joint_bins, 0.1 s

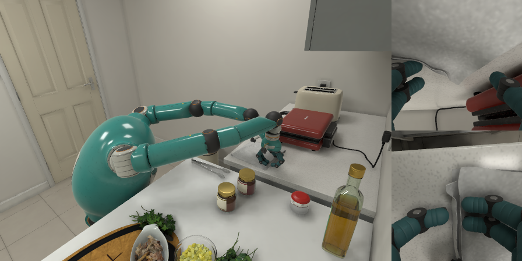R joints 124 30 -83 24 -80 94 67, 697 -141 4, 0 1 -100, -70 72 1, 13, tips 0 -17 130, 12 13 131, -12 13 131. L joints 128 20 -92 36 -93 56 115, 783 -49 28, 60 -13 -79, 36 92 12, 76, tips 0 47 146, 12 -46 146, -12 -46 147. Torso joints 373. Camera 304 -970 614, 6 90 -43, 99 -10 -7

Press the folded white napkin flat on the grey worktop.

128 128 128 128 128 128 128 9 128 129 128 128 127 128 128 127 128 128 128 128 128 128 128 128 156 128 128 128 128 128 128 128 128 128 128
